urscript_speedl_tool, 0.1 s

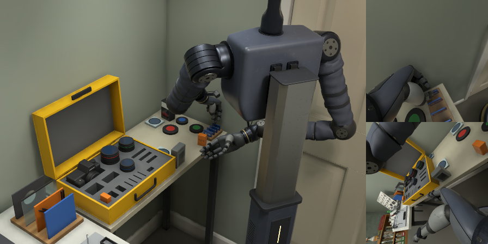R 150 1129 1604, -61 9 -79, -67 46 58, 96, tips 15 -12 123, 21 106 124, 4 106 125, -13 107 122, -28 104 102. L 192 1225 1996, 21 97 -15, -59 0 -81, 2, tips 15 -34 124, 16 -59 125, 6 -44 74, -10 -40 66, -21 -39 60. Base. Camera 1290, 1 53 85, 100 -3 0

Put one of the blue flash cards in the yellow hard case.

speedl(in_tool([0.000, 0.000, 0.000, 0.00, 0.00, 0.00]), a=5) # right
rq_move(0) # right
set_thumb([0.000, 0.000, 0.000]) # right
set_index([0.000, 0.000, 0.000]) # right
set_middle([0.000, 0.000, 0.000]) # right
set_ring([0.000, 0.000, 0.000]) # right
set_little([0.000, 0.000, 0.000]) # right
speedl(in_tool([-0.009, 0.006, 0.031, 0.08, 0.02, 0.02]), a=5) # left
rq_move(249) # left
set_thumb([0.000, 0.000, 0.000]) # left
set_index([0.000, 0.000, 0.000]) # left
set_middle([0.000, 0.000, 0.000]) # left
set_ring([0.000, 0.000, 0.000]) # left
set_little([0.000, 0.000, 0.000]) # left
set_base([0.000, 0.000, 0.00])
